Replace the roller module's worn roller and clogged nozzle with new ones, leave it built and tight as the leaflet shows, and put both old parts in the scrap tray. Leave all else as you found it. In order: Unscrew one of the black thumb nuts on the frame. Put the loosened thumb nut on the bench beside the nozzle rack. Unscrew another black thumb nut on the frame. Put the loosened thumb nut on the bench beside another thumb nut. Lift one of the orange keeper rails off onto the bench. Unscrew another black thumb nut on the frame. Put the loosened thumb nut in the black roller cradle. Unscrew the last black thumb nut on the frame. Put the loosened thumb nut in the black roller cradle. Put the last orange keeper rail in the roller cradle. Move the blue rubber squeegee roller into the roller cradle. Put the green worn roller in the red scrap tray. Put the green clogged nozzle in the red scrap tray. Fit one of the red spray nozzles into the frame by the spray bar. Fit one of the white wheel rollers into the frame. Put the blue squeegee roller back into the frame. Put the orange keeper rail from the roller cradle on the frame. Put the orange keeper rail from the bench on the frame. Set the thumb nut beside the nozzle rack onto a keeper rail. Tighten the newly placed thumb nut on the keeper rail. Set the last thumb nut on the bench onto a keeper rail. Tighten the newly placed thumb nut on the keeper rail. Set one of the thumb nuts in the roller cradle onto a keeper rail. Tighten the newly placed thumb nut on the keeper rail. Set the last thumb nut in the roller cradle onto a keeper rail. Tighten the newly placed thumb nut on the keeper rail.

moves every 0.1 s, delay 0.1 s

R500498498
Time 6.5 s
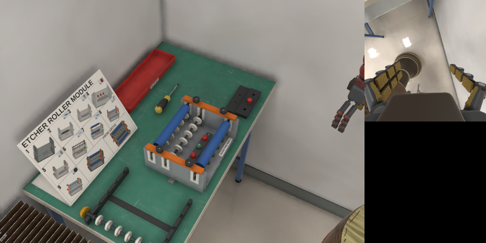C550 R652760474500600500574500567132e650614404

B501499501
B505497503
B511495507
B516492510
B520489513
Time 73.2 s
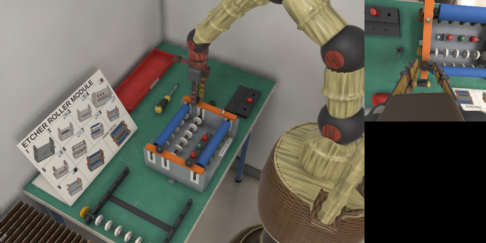C550 R516773513501600500456500410042e565623467

hold
R501499500500499500476
hold
hold
R501498499
hold
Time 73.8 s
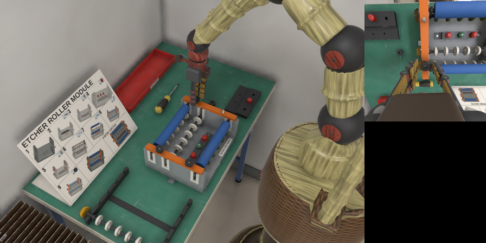C550 R516773514501600500453500412040e565623467

hold
hold
hold
hold
hold
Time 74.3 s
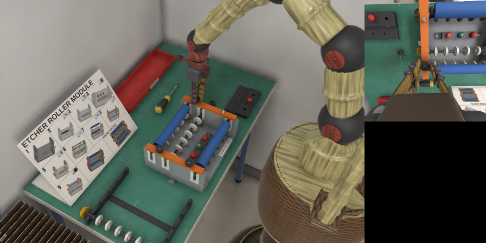C550 R516773514501600500453500412028e565623467

hold
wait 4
R502498499
hold
hold
R502498499500479500500
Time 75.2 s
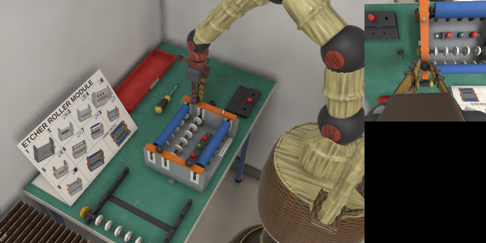C550 R516773514501600500453500412027e565623467

R502498499500458500500
R502498499500450500500
R502498499500449500500
R502498498500448500500
R501498498500448500500
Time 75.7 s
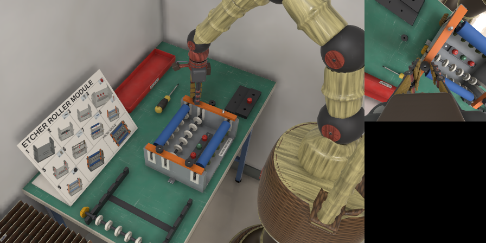C550 R516773513501600500519500402027e565623467

R501498498500449500500
R502498499500449500500
R502498499500448499500
R502498499500448499500
R501498499500449499500
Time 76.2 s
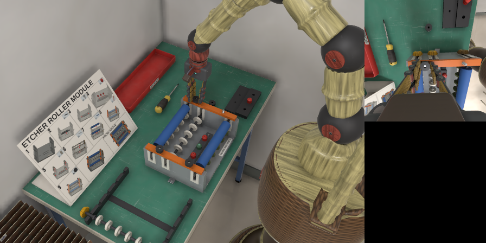C550 R516773513500600501592500460027e565622467

R501498498499449499500
R501498498499448499500
R502498498500449500500
R502498498500449500500
R501498498500449500500
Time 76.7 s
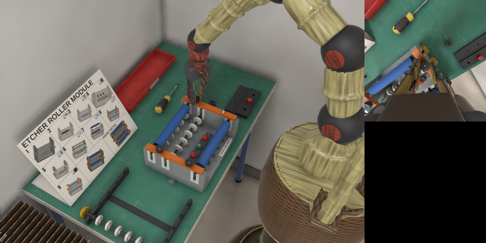C550 R517773513499600501585500552027e565622467

R501498498500449499500
R502498498500449499500
R502498498500448499500
R502499498500448500500
R502499498500449500500
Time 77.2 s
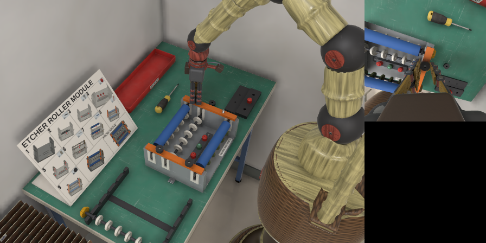C550 R517773514499600500506500600027e565622467

R502499498500449500500
R502499498500449499500
R502499498501449499500
R502499497500449500500
R502499498500449500500
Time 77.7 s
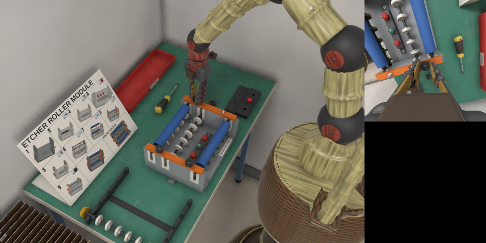C550 R516773514499600500428500570027e565623467

R502499498500448500500
R502499498500448500500
R502499498500449500500
R502499498500453500500
R502499498500470500500
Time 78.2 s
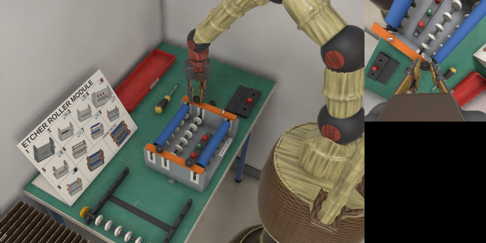C550 R516773514500600500404500472027e565623467

R502499498500489500500
hold
hold
R502499498500500500515
hold
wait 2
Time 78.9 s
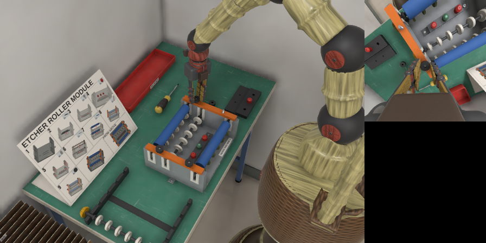C550 R516773514500600500415500447027e565622467

hold
hold
hold
hold
hold
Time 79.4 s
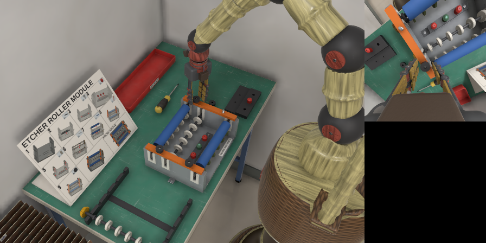C550 R516773513500600500415500447042e565623467

R501498500
R501497500500511500500
R501497499500532500500
R501498499500546500500
R501499499500550500500
R501499500500551500500
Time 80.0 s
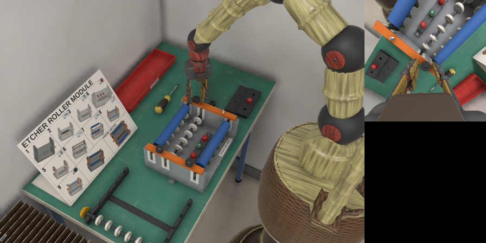C550 R516772514500600499403500476042e565622467

R501498499500551500500
R501498499500551500500
R501498499500551500500
R501499499500550500500
R501499500500550500500
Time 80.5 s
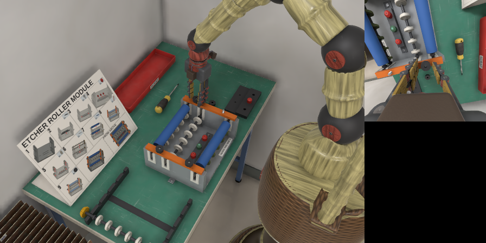C550 R517772514499600500425500566042e565622467

R501499500500551500500
R501498499500551500500
R501498499500551500500
R501498499500551500500
R501498499500550500500
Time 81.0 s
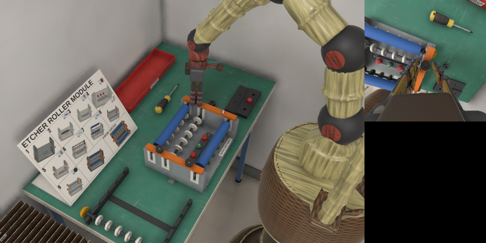C550 R517772513500600500521500598042e565622467

R501499499500550500500
R501499500500551500500
R500499500500551500500
R500498499500551500500
R501498499500550500500
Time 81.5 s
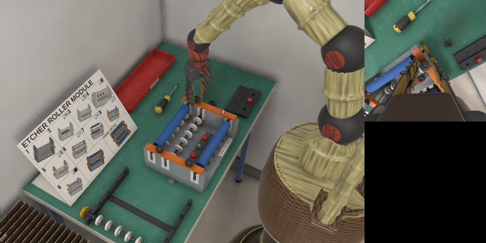C550 R517773513500600501592500539042e565623467

R502498499500550500500
R501499499500551500500
R501499499500551500500
R501498499501551500500
R501498499501551500500
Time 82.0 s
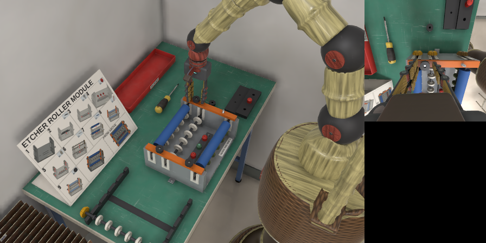C550 R516773513501600500585499447042e565623467

R501498499500550501500
R501499499500550501500
R501499500500551500500
R500498500500551500500
R500498500500550500500
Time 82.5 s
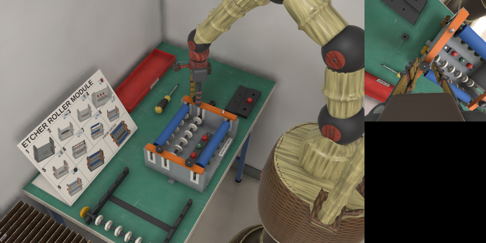C550 R516773513501600500506500400042e565623467

R501498499500539500500
R501498499500519500500
hold
R501499499
R501499499501500500476
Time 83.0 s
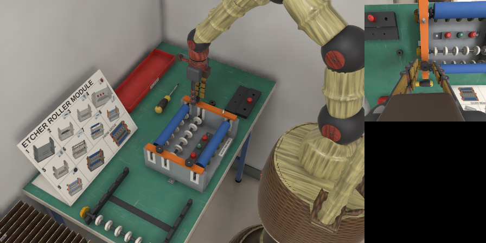C550 R516772513501600499452500412042e565623467

hold
hold
hold
hold
hold
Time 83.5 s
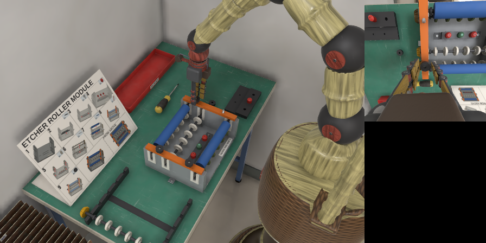C550 R516773513501600500452500412032e565623467

hold
hold
hold
hold
hold
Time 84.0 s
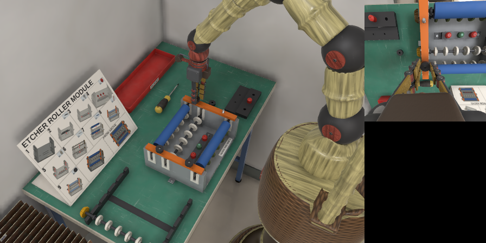C550 R516773513501600500452500412027e565623467

hold
R501498499500478500500
R501498499500457500500
R501498499500450500500
R501498499499450500500
R500498499499449500500
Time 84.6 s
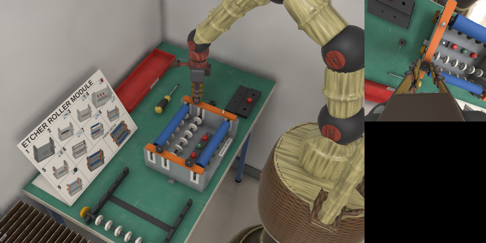C550 R516772513501600500491500400026e565622467

R500498498500449500500
R500498498500449500500
R501498498500449500500
R501498498500449500500
R501498498500449499500
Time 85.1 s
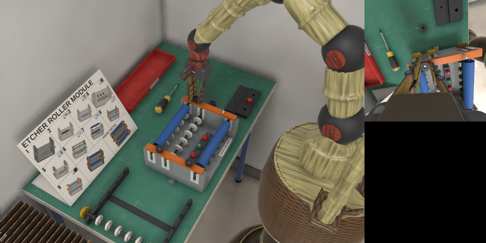C550 R516772514500600501583500444026e566622467

R501498497500450499500
R501498497500450500500
R501499497499449500500
R502499497500449499500
R502499497500449499500
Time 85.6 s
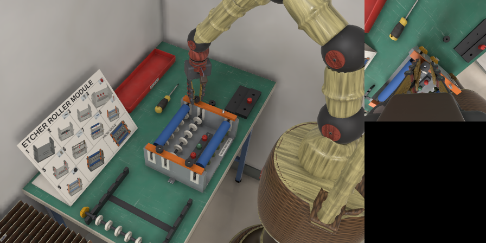C550 R516772514499600501594500535026e565622467

R502499497499449499500
R502499497500449499500
R503499497500449499500
R503499498500450499500
R503499498500450499500
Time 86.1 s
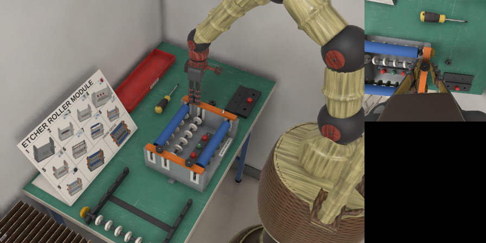C550 R516772514499600501534500594026e566622467

R503499498500449499500
R503499498500449499500
R503499498500449499500
R503499499501449499500
R503499499501449500500
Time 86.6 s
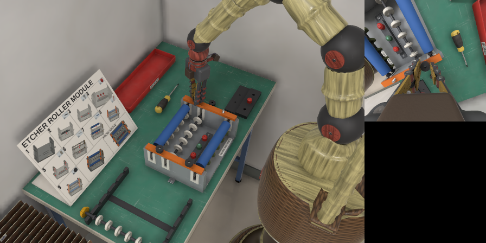C550 R516772514499600499435500576026e565622467

R503499499500449500500
R502499499500449500500
R502499499500449500500
R502499499500450500500
R502499500500453500500
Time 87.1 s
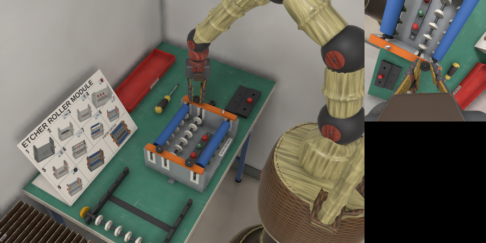C550 R516772514500600499401500490026e565622467

R502499500500470500500
hold
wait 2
R501499499500500500515
hold
hold
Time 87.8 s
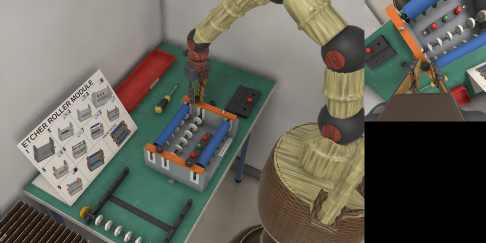C550 R516772513500600499415500447026e565622467

hold
hold
hold
hold
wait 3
R501498500
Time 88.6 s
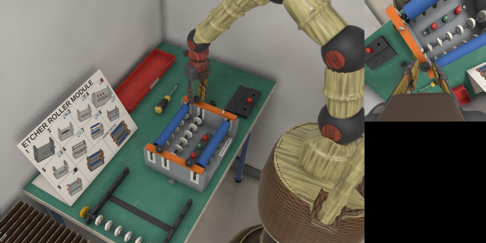C550 R516772513501600499415500447041e565623467

hold
hold
hold
R501497499501512500500
R501497499501532500500
R501498499500546500500
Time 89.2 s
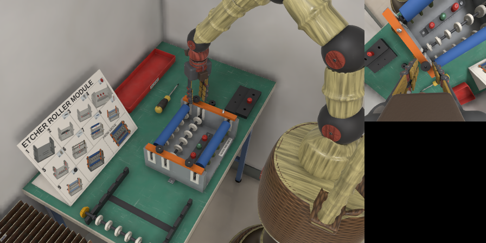C550 R516772514501600500409500460042e565622467

R500499500500550501500
R500499500500550500500
R501498499500551500500
R501498499500551500500
R501498499500551500500
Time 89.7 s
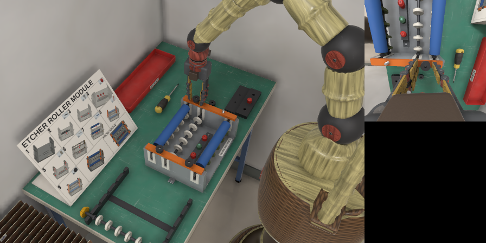C550 R516772514500600499414500551042e565622467

R501498499500551500500
R501499500500550500500
R501499500500550500500
R501498499500551500500
R501498499500551500500
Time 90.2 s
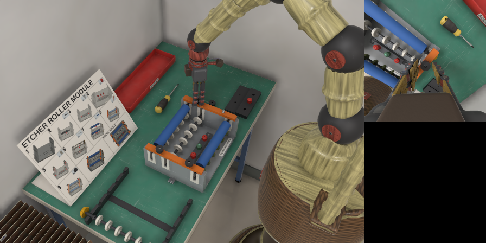C550 R517772514499600500492500600042e565622467

R501498499500551500500
R501499499500550500500
R501499499500550500500
R501499500500551500500
R501498500500551500500
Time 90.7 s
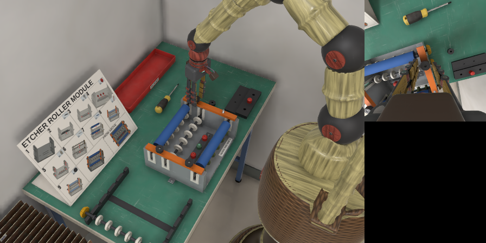C550 R517772513500600500577500564042e565622467

R501498499500551500500
R501498499500551500500
R501498499500550500500
R501498499500550500500
R501499499500551500500
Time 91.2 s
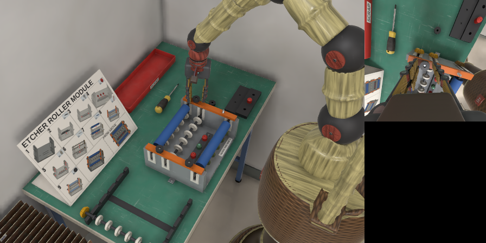C550 R517772513500600500597500474042e565622467

R500499499501551500500
R500498500501551500500
R501498499500550500500
R501498499500550501500
R501499499500551500500
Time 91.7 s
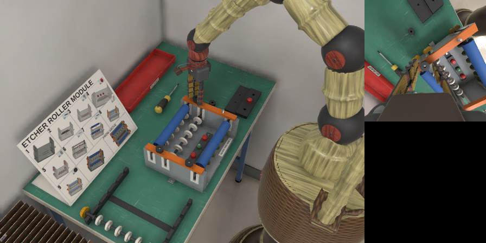C550 R516772513501600500534500406042e565622467

R501498500500551500500
R501498500500551500500
R501499499500539500500
R501499499500519500500
hold
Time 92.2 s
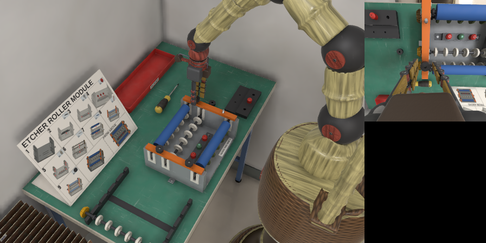C550 R516772513501600499453500412042e565622467

hold
R501498499501499500476
hold
hold
hold
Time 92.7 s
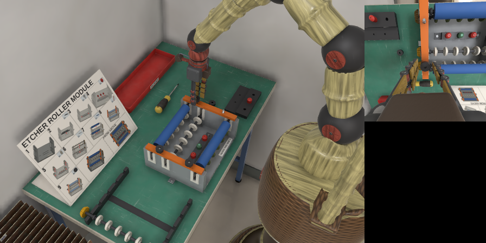C550 R516772513501600500453500412042e565622467

hold
hold
hold
hold
hold
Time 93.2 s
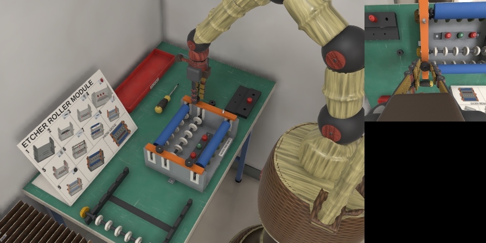C550 R516772513501600500453500412028e565622467

hold
hold
hold
R501498500500479500500
R501498500500457500500
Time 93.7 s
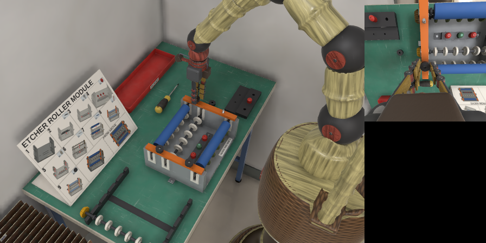C550 R516772513501600500456500410027e565622467

R501498500500450500500
R500498499500450500500
R500499499500449500500
R500499499499449500500
R500499499499449500500
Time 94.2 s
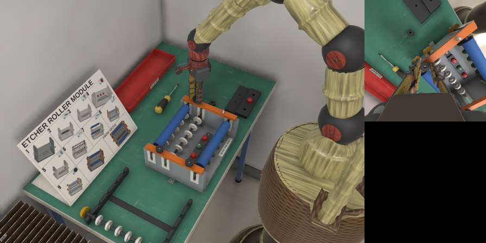C550 R516772513501600501547500412027e565622467

R500499498500449500500
R501499498500449500500
R501499498500449500500
R501499498500449500500
R501499497499449500500
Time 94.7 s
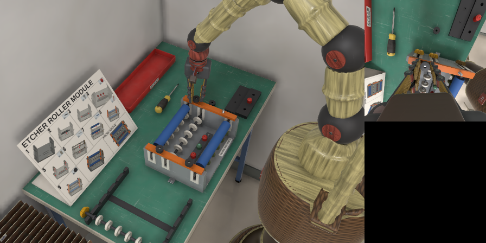C550 R517772514500600501599500488027e566622467

R501499497499449500500
R501499497500450500500
R502499497500450500500
R502499497500449499500
R502499497500449499500
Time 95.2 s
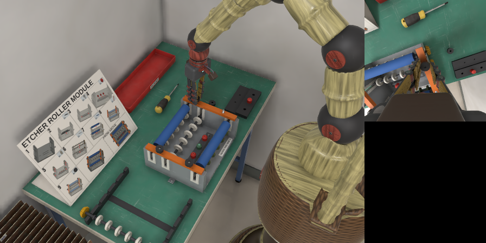C550 R516772514499600501567500574027e566622467

R502499497500449499500
R502499497500449499500
R503499498500449499500
R503499498500449499500
R503499498500449499500
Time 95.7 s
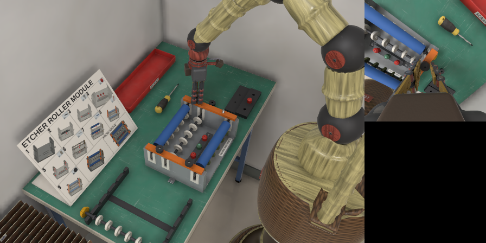C550 R516772514499600500477500597027e566622467

R503499498500449499500
R503499498500450499500
R503499499500450499500
R503499499500449500500
R503499499500449500500
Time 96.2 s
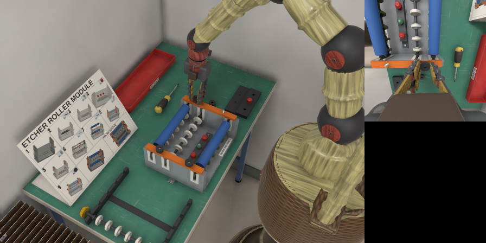C550 R516772514499600499407500538027e566622467

R503499499500449499500
R503499500500449500500
R502499500500453500500
R502499500501470500500
hold
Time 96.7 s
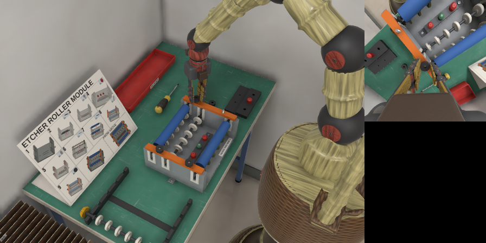C550 R516772513500600499413500451027e566622467

hold
hold
R502499500500500500515
hold
hold
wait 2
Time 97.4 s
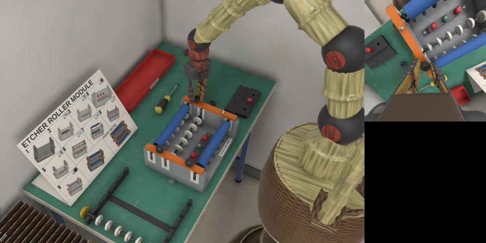C550 R516772514500600499415499447030e566622467

hold
hold
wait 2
R501498499
R501497499500512500500
R501498499500532500500
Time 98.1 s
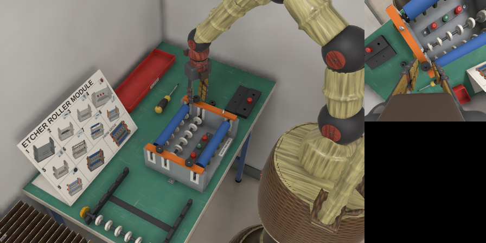C550 R516772514500600499415500447042e566622467

R501498499500546500500
R501499499500550500500
R500498500500551500500
R500498499500551500500
R501498499500551500500
